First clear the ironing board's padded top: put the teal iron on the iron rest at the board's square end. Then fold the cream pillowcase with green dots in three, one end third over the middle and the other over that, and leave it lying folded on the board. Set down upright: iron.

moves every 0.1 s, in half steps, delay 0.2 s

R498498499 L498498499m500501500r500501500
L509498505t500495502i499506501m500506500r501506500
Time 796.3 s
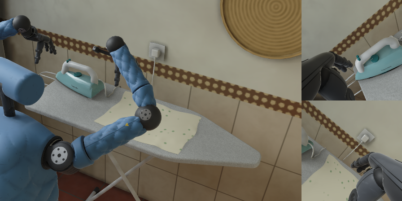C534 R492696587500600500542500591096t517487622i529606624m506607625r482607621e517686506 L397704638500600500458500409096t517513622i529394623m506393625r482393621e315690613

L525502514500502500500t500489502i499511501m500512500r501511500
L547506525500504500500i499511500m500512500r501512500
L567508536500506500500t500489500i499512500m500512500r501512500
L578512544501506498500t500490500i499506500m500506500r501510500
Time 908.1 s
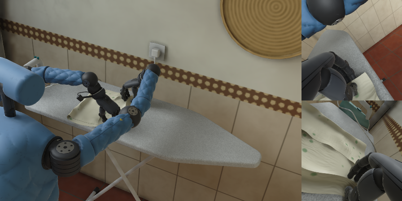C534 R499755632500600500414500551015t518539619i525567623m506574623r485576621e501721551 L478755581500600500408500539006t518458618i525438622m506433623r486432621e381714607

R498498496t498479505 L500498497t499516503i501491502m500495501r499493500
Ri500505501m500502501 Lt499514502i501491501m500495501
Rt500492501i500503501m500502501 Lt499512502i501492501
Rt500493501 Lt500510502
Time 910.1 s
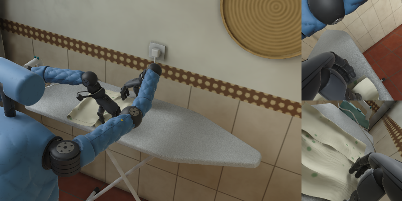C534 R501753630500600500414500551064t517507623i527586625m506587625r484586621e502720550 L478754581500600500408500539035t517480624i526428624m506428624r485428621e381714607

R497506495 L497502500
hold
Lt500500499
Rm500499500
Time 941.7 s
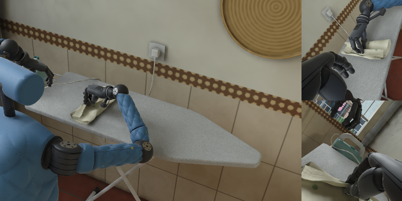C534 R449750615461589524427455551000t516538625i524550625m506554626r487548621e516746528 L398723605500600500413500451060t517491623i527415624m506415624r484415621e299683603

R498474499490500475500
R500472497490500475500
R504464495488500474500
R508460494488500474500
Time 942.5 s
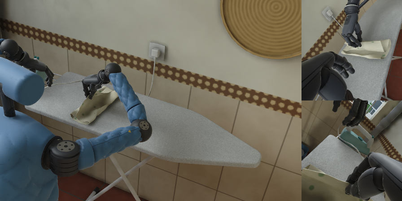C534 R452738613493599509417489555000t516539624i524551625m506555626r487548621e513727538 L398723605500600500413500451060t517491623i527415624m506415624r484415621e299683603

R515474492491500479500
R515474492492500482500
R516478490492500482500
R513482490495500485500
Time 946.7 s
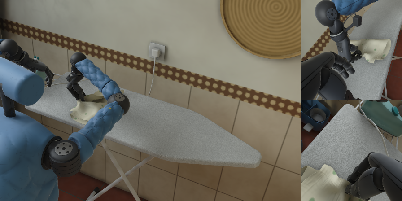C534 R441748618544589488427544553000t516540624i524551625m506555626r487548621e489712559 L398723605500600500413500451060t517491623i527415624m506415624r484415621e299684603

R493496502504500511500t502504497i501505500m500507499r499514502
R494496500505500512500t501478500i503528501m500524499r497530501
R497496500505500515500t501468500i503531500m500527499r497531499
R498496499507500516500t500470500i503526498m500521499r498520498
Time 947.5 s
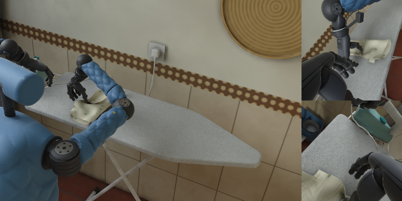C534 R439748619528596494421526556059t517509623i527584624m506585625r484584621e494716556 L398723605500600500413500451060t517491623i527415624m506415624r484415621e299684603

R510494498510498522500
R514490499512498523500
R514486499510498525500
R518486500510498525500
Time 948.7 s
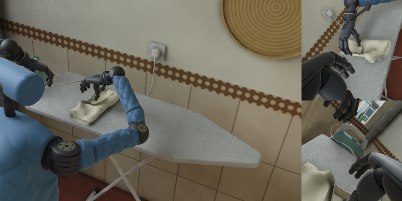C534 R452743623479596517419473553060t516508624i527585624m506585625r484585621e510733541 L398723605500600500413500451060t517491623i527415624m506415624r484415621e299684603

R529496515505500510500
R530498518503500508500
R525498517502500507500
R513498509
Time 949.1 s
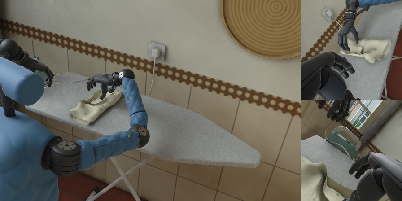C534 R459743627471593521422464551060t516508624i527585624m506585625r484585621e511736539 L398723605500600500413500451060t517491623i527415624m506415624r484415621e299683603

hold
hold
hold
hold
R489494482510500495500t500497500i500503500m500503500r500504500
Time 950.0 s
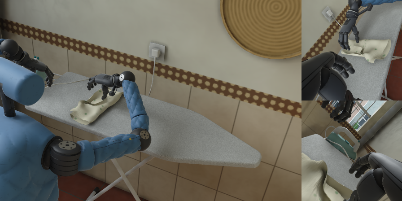C534 R459742625473592530421462547065t516506624i527587624m506588624r484588621e513738537 L398723605500600500413500451060t517491623i527415624m506415624r484415621e299683603

R469498468518500492500e514502478
R467504471515500492500
R465510473515500492500
R466514478512500495500
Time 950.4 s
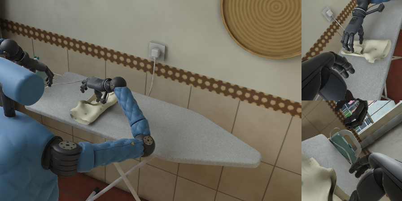C534 R452742618480588542419461543066t516505624i527587624m506588624r484588621e517739530 L398723605500600500413500451060t517491623i527415624m506415624r484415621e299684603

R469516487508500497500
R477518496505500497500
R483518501
R489514504
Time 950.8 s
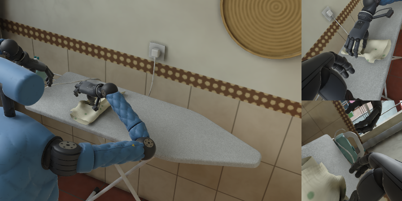C534 R445746615484585550417461540066t516505624i527587624m506588624r484588621e518741527 L398723605500600500413500451060t517491623i527415624m506415624r484415621e299683603

R493510508
R498506511
R503502515
R506498518
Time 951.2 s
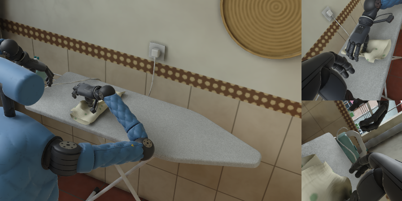C534 R444749617484585550417461540066t516505624i527587624m506588624r484588621e516743529 L398723605500600500413500451060t517491623i527415624m506415624r484415621e299683603

R509496521
R510496522
R510498519
R506498511
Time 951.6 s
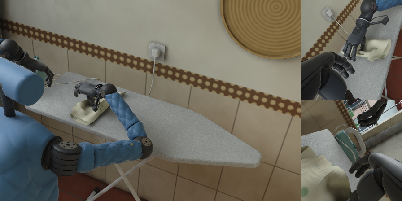C534 R445749622484585550417461539066t516505624i527587624m506588624r484588621e515744531 L398723605500600500413500451060t517491623i527415624m506415624r484415621e299683603

hold
R498496499
hold
hold
hold
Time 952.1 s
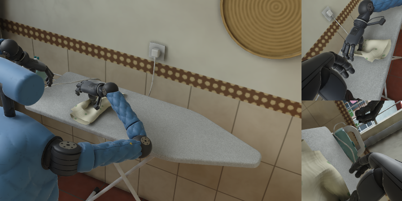C534 R446749624484585550417461540066t516505624i527587624m506588624r484588621e514744532 L398723605500600500413500451060t517491623i527415624m506415624r484415621e299683603

hold
R498498499
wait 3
R500494503499500502500
R502492510
R504492514
R505494515
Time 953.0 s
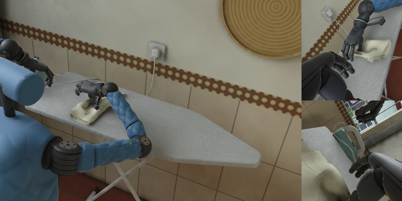C534 R446749625483585550417461540066t516505624i527587624m506588624r484588621e514744533 L398723605500600500413500451060t517491623i527415624m506415624r484415621e299684603

R507494516
R508496518
R510496519
R511496520
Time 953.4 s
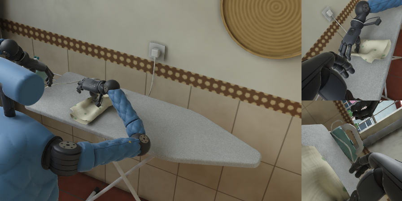C534 R448748628483585549417461540066t516505624i527587624m506588624r484588621e512743535 L398723605500600500413500451060t517491623i527415624m506415624r484415621e299683603

R511498520
R511498518
R511496518
R510496516
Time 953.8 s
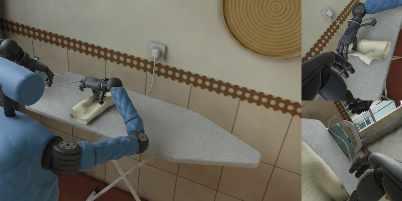C534 R450748633483585549417461540066t516505624i527587624m506588624r484588621e510743538 L398723605500600500413500451060t517491623i527415624m506415624r484415621e299683603

R506496508
hold
hold
hold
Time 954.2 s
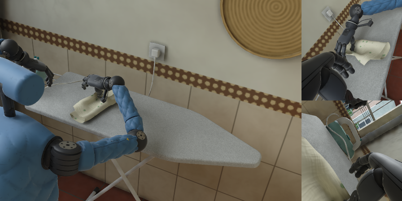C534 R452748637483585549417461540066t516505624i527587624m506588624r484588621e509743540 L398723605500600500413500451060t517491623i527415624m506415624r484415621e299683603

R498498499
R498498499500504503500t500501500i500499500m500499500r500499500e503496500
R503496500498516506500
R507492498496524507500
R505492497495526509500
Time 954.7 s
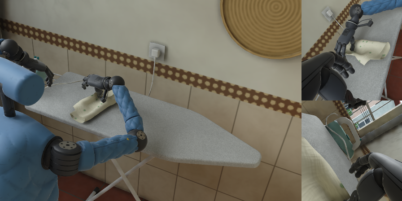C534 R452748637483585550418460541066t517506624i527587624m506588624r484588621e509742540 L398723605500600500413500451060t517491623i527415624m506415624r484415621e299684603

R507494498494528510500
R508496499494530510500
R510496498494530510500t500501500m500499500r500499500
R513496498494532510500
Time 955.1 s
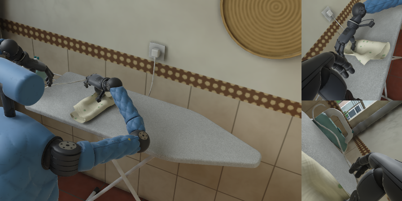C534 R454747637487586549430457557064t517506624i527587624m506587625r484588621e512741537 L398723605500600500413500451060t517491623i527415624m506415624r484415621e299684603

R513498498495534512500t501500500i500498500r500497500
R514498496495534512500t500507500i500494500m500498500r501493500
R515498497492534512500t500499500i500498500m500499500r500498500
R517496499492532512500t500506500i500496501m500497500r500495500
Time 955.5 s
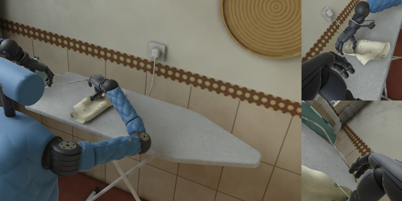C534 R457747637492587548450455574063t517507624i527586624m506587625r484586621e513741535 L398723605500600500413500451060t517491623i527415624m506415624r484415621e299684603

R515496497495530512500t500499500i500502501m500499500r500503500
R514498496497530510500i500502500
R513500498495528509500m500501500
R513500500495526509500
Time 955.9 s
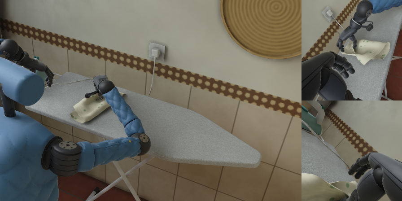C534 R461747637495589545474455585056t517511624i527582625m506584625r484582622e513743535 L398723605500600500413500451060t517491623i527415624m506415624r484415621e299684603

R510498498496520507500
R505498497497510503500
hold
hold
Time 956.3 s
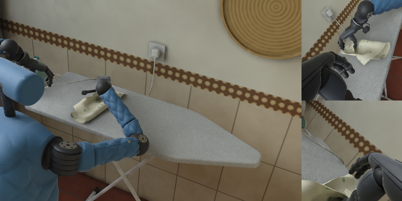C534 R464748637497590543494457590059t517509624i527585625m506585625r484585621e511744536 L398723605500600500413500451060t517491623i527415624m506415624r484415621e299684603

R501498498t500501500i500498500m500498500r500499500
R503498500503498500500t500503500m500499500r501494500
R506500500504498501500t501512499i499493500m500497500
R505500497504498501500t500503500i500496500m500495500r500497499
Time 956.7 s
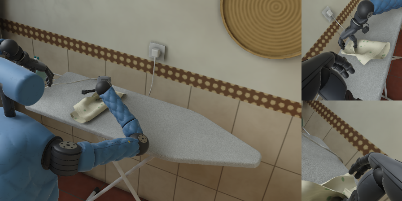C534 R464748637498590543495457590058t517509624i527584625m506584625r484584621e511744537 L398723605500600500413500451060t517491623i527415624m506415624r484415621e299684603

R504498495506498500500t500504500i500495500m500495500r500497499
R504498495t499503500i500495500m500495500r500495500
R504500495503500500500m500495500
R501500496504498501500t500504500i500495500m500495500r500495500
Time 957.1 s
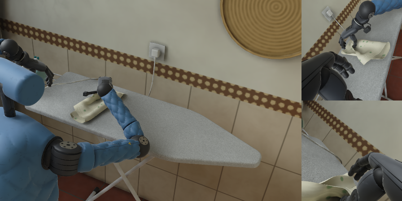C534 R465748637497589546494454589046t517516624i526578625m506579625r485578621e512746535 L398723605500600500413500451060t517491623i527415624m506415624r484415621e299684603

R500498494t500504500i500496500m500495500r500496500
R501498493503498500500t500503500i500498500m500499500r500495500
R501498493503498500500t501512498i499493499m500497499r500495500
R501498490504500501500t500503500i500495500m500495500
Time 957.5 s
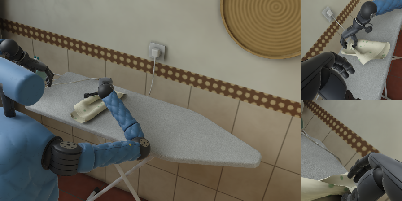C534 R466749636496588548493452588035t517521624i526572625m506573625r485572621e513747533 L398723605500600500413500451060t517491623i527415624m506415624r484415621e299684603

R501498490503500500500t500503500i500496500r500496500
R501498493t499501501i500497501m500496501r500495500e504496495
R498498493t500503500i500496500m500495500e503494497
R498498493t500504500i500495500m500495500r500495500
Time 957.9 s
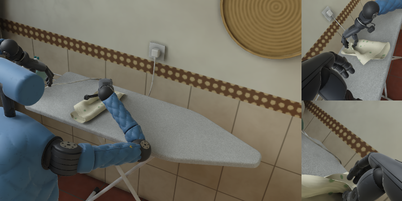C534 R466749635496587549492450586025t517526623i525567625m506569625r486567621e514748531 L398723605500600500413500451060t517491623i527415624m506415624r484415621e299684603

R501500493t500505500i499494500m500494500r500495500
R501500493i500495500m500495500r500495500
R501498493t500504500i499494500m500494500r500495500
R501498493t500505500i499494500m500494500r500495500
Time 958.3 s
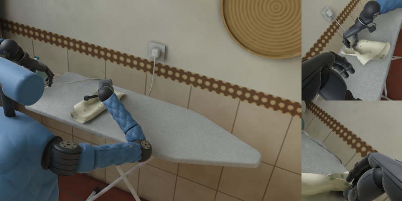C534 R466749634496587549492450586014t517531624i525560625m506562625r486560621e514747530 L398723605500600500413500451060t517491623i527415624m506415624r484415621e299683603

R498498493t500505500i499494500m500494500r500495500
R498498493t500505500i499493500m500494500r500495500
Rt500507500i499493499m500493499r500495500
R500498497t500508499m500492498r500494500
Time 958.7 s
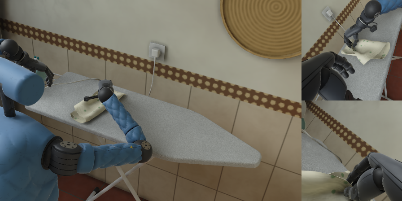C534 R466749633496587549492450586005t517534624i524554626m506556626r487554621e515747529 L398723605500600500413500451060t517491623i527415624m506415624r484415621e299683603

Rm500494499
Rt501515495i499490497m500495498
Rt503526490i499484494m500493496
Rt505533485i498480491m500491494
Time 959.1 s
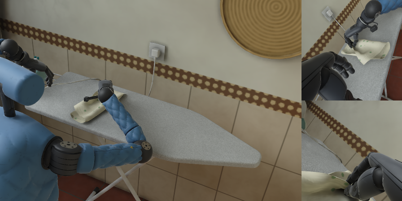C534 R466749632496587549492450586000t516536625i524552625m506551626r487548621e515747529 L398723605500600500413500451060t517491623i527415624m506415624r484415621e299683603

hold
hold
Rt506531486
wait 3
R497488495495490496500
R494478492489482491500
